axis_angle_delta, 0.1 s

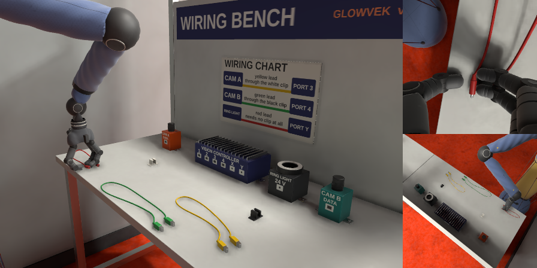R 541 -137 4, 3 0 -100, 98 19 3, 21, tips 0 -22 159, 15 21 160, -15 22 160. Base. Camera 88 -1410 518, 63 73 -28, 76 -65 1

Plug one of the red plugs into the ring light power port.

position: -0.1 -0.1 -0.2; rotation: 0.05 1.00 -0.06 1.5; gripper: 1.3; thumb: 0.0 0.4 0.0; index: 0.0 -0.4 0.0; middle: 0.0 -0.4 0.1
base: 0.0 0.0 0.0
